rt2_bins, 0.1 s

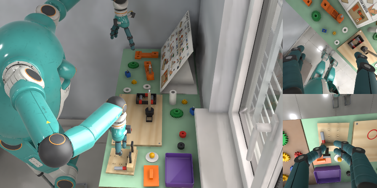R 365 -282 105, 1 3 -100, 15 99 3, 19, tips 0 -18 145, 12 18 146, -12 18 146. L 397 270 261, 0 0 -100, 60 -80 0, 126, tips 0 75 145, 12 -74 147, -12 -74 147. Base. Camera 414 -1147 1114, 3 76 -65, 100 -7 -3

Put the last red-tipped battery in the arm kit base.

0 126 122 119 126 128 132 217 128 128 128 128 128 128 128 128 128 128 128 128 128 128 128 0 128 128 128 128 128 128 128 128 128 128 128 128
